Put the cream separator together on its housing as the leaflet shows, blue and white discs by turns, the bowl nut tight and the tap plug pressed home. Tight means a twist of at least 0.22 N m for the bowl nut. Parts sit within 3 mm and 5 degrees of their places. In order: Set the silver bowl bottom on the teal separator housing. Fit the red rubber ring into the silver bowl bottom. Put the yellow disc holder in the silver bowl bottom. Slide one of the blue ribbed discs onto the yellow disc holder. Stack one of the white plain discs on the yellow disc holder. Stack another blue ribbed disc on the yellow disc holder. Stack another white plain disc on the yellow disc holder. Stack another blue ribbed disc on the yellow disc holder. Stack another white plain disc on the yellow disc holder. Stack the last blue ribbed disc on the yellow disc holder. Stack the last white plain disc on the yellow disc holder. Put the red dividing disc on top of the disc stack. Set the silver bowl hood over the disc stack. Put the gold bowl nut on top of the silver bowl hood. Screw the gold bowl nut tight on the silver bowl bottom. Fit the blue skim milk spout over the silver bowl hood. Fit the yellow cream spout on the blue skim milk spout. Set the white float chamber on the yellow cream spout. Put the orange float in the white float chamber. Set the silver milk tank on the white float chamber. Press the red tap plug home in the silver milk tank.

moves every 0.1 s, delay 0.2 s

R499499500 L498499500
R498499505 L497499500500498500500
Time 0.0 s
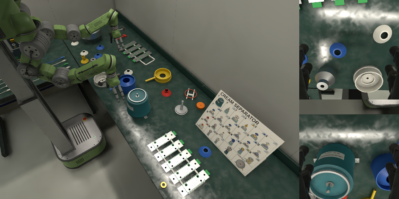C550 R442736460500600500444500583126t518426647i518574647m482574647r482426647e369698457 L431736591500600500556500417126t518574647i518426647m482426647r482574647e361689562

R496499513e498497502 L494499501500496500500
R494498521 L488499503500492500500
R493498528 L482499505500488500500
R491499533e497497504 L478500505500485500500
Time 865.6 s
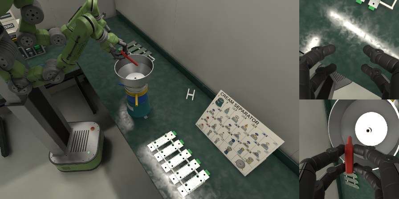C550 R465661461546584528428554457008t519488646i518513646m482512646r482488646e380663430 L414700570509598519590500457044t519530647i518470646m482470646r482530647e348675527

R510507501492499513500
R510507502493500511500
R510508502494500510500
R510509503494500509500
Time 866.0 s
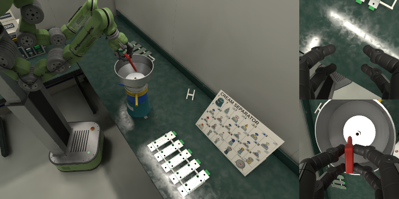C550 R469664461527595518420532449008t519488646i518513646m482512646r482488646e389649433 L414700570509598519590500457044t519530647i518470646m482470646r482530647e348675527

R509509505494500509500
R509508506494500509500
R508507506494500508500
R508508506494500508500e521487511
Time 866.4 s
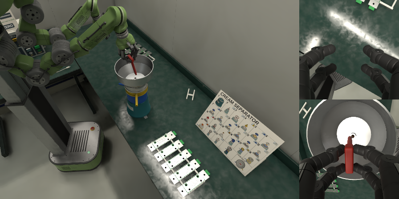C550 R474669462513599509417516447008t519488646i518513646m482512646r482488646e397640437 L414700570509598519590500457044t519530647i518470646m482470646r482530647e348675527

R506507505495500507500
R504504504497500505500
R501502501498500502500
hold
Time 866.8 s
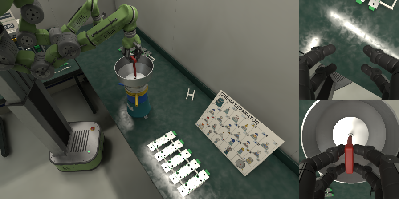C550 R477672465501600501416501446008t519488646i518513646m482512646r482488646e405633442 L414700570509598519590500457044t519530647i518470646m482470646r482530647e348675527

hold
hold
R499499499
hold
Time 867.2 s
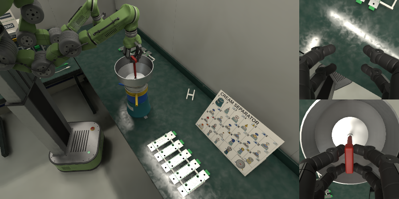C550 R477672465500600499416499446008t519488646i518513646m482512646r482488646e406632443 L414700570509598519590500457044t519530647i518470646m482470646r482530647e348675527

R499500499
R498501498501500500500
R497502498
R496502497501500500500e501507499
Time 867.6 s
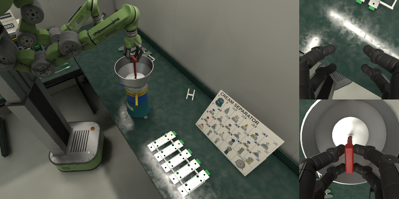C550 R477673465500600500416500446008t519488646i518513646m482512646r482488646e407632443 L414700570509598519590500457044t519530647i518470646m482470646r482530647e348675527

R497501498501500500500
R497501498
R498501498501500500500
R498501498
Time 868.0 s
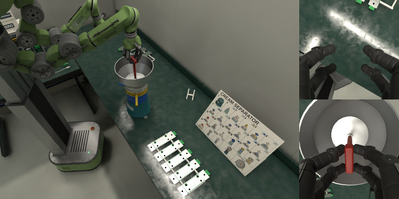C550 R477674465500600501416500446008t519488646i518513646m482512646r482488646e406634442 L414700570509598519590500457044t519530647i518470646m482470646r482530647e348675527

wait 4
R498499498
hold
hold
hold
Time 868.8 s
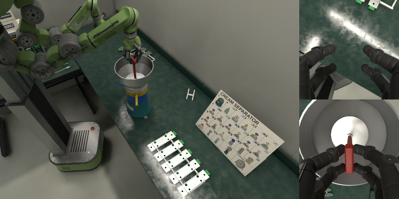C550 R477674464500600502416501446008t519488646i518513646m482512646r482488646e406635442 L414700570509598519590500457044t519530647i518470646m482470646r482530647e348675527

R498501499
R498502499
R499503499
R499503499
R498503499
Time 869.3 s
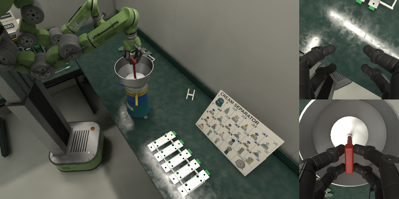C550 R477675464500600502416501446008t519488646i518513646m482512646r482488646e406635442 L414700570509598519590500457044t519530647i518470646m482470646r482530647e348675527

R498502499
R499502499
R499502499
hold
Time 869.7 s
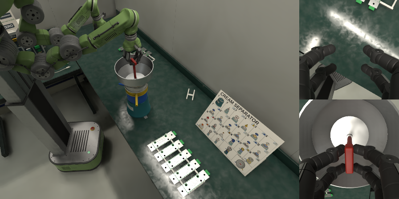C550 R477676465500600502416501446008t519488646i518513646m482512646r482488646e406637442 L414700570509598519590500457044t519530647i518470646m482470646r482530647e348675527

hold
R498499499500500499500
hold
hold
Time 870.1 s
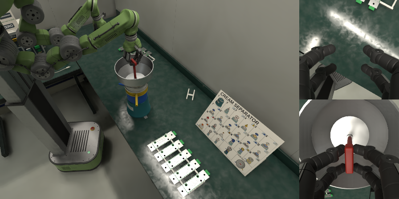C550 R477677465500600502416501446008t519488646i518513646m482512646r482488646e406637442 L414700570509598519590500457044t519530647i518470646m482470646r482530647e348675527

R499500499
R499501499
R498502499t500516492m500476489
R498502498
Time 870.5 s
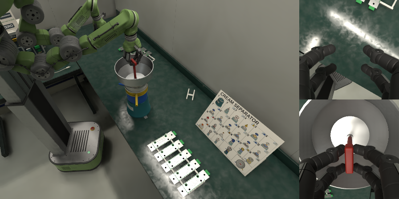C550 R477677465500600502416501446008t519488646i518513646m482512646r482488646e406638442 L414700570509598519590500457044t519530647i518470646m482470646r482530647e348675527

hold
R498501499
R498501499
R499502499
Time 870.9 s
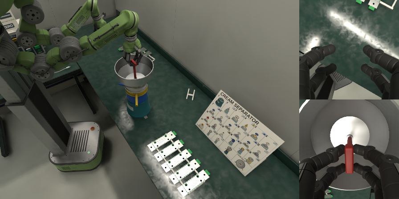C550 R477678465500600502416501446008t519489646i518513646m482512647r482488646e406638441 L414700570509598519590500457044t519530647i518470646m482470646r482530647e348675527

R499502499
R499502499
hold
hold
R499503499
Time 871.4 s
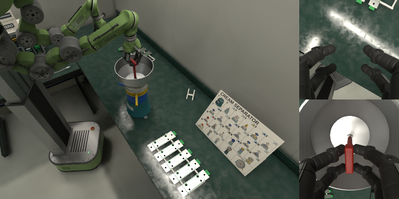C550 R477678465500600502416501446008t519489646i518513646m482512647r482488646e406639442 L414700570509598519590500457044t519530647i518470646m482470646r482530647e348675527

hold
R499504499
R499505499
hold
R499506498
R499507498
hold
R499508499
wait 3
R499509499
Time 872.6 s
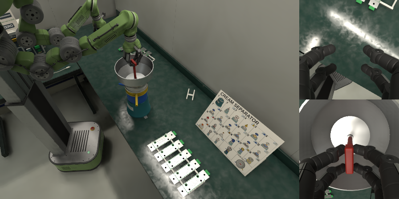C550 R477678465501600502416502446008t519489646i518513646m482512647r482489646e406639442 L414700570509598519590500457044t519530647i518470646m482470646r482530647e348675527

R499510499
R499511499
Rm500474487
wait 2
R499509499
R499508499
R499507499
R499506499
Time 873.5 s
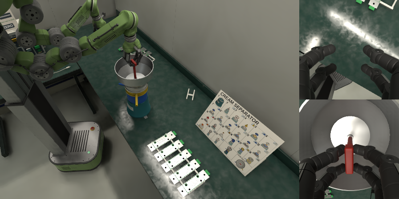C550 R477678465501600502416502446008t519489646i518512646m482512646r482488646e406639442 L414700570509598519590500457044t519530647i518470646m482470646r482530647e348675527

R499504499
R499503499
R499502499
R499500499
R499499499
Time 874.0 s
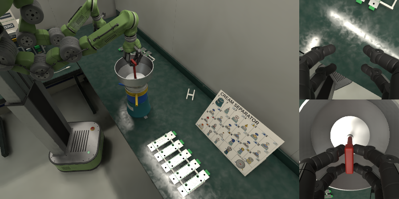C550 R477678465501600502416502446008t519489646i518512646m482512646r482488646e406639442 L414700570509598519590500457044t519530647i518470646m482470646r482530647e348675527

R499498499
hold
hold
R499497499
